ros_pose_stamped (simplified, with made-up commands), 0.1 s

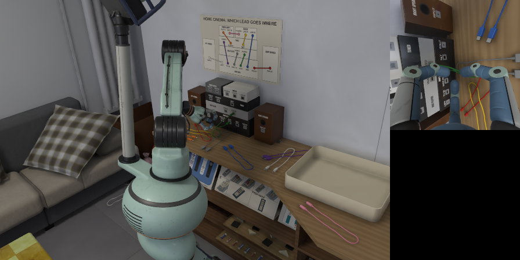R 478 247 134, 72 -36 -60, -38 51 -77, 23, tips 0 -19 133, 17 10 133, -17 9 133. Base. Camera -716 -866 923, 61 65 -45, 70 -71 -7
pose: {position: {x: 0.4780, y: 0.2474, z: 0.1340}, orientation: {x: -0.355, y: 0.820, z: -0.345, w: 0.288}}
gripper: {position: 0.0225}
thumb: {thumb_x: 0.0000, thumb_y: -0.0193, thumb_z: 0.1329}
index: {index_x: 0.0169, index_y: 0.0097, index_z: 0.1328}
middle: {middle_x: -0.0167, middle_y: 0.0092, middle_z: 0.1328}
base: {forward: 0.0000, left: 0.0000, turn_left: 0.000}

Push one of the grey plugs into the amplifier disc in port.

pose: {position: {x: 0.4593, y: 0.2489, z: 0.1282}, orientation: {x: -0.256, y: 0.874, z: -0.317, w: 0.265}}
gripper: {position: 0.0226}
thumb: {thumb_x: 0.0000, thumb_y: -0.0192, thumb_z: 0.1329}
index: {index_x: 0.0170, index_y: 0.0100, index_z: 0.1323}
middle: {middle_x: -0.0176, middle_y: 0.0097, middle_z: 0.1326}
base: {forward: -0.0002, left: 0.0000, turn_left: 0.000}
